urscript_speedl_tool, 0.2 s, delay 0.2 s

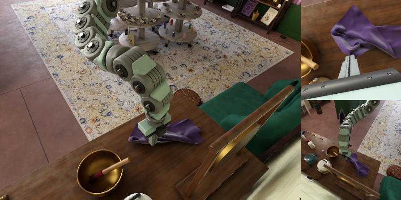R 42 656 383, 0 100 1, 79 -1 62, 2. Base. Camera 775, 4 74 68, 100 -5 0

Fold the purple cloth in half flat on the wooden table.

speedl(in_tool([-0.057, 0.024, -0.084, 0.04, -0.02, 0.04]), a=5)
rq_move(255)
set_base([0.000, 0.000, 0.00])
